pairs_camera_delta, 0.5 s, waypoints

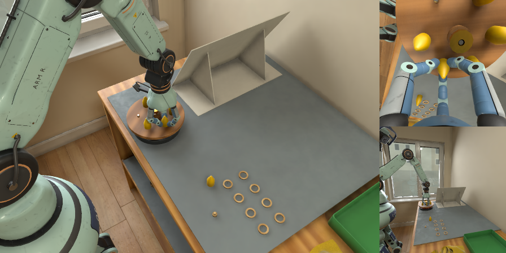R -83 -17 1016, 1 65 76, 84 -42 34, 17, tips 0 -15 145, 15 9 145, -15 9 146. Base. Camera 844, -1 -65 -76

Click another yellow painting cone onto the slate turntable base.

position x=+0 y=+5 z=+6 grip=-15 thumb thumb_x=+0 thumb_y=+23 thumb_z=-13 index index_x=-29 index_y=-15 index_z=-20 middle middle_x=+29 middle_y=-17 middle_z=-21 | base forward=+0 left=+0 turn_left=+0.0
